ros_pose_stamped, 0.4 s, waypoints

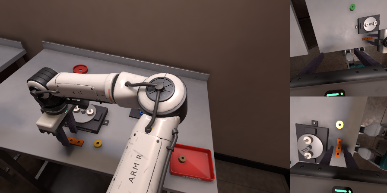R 384 7 915, 0 0 -100, -100 -1 0, 44. L 381 269 1147, 0 0 -100, 0 -100 0, 128. Base. Camera 126 -269 1470, 69 7 -72, 21 -97 10
right_pose: {position: {x: 0.3839, y: 0.0068, z: 0.9152}, orientation: {x: 0.711, y: -0.703, z: 0.003, w: 0.001}}
right_gripper: {position: 0.0437}
left_pose: {position: {x: 0.3812, y: 0.2692, z: 1.1466}, orientation: {x: 1.000, y: 0.001, z: 0.000, w: 0.000}}
left_gripper: {position: 0.1280}
base: {forward: 0.0000, left: 0.0000, turn_left: 0.000}

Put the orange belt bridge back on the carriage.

right_pose: {position: {x: 0.3836, y: 0.0068, z: 0.9005}, orientation: {x: 0.711, y: -0.703, z: 0.003, w: 0.001}}
base: {forward: -0.0002, left: 0.0000, turn_left: 0.000}
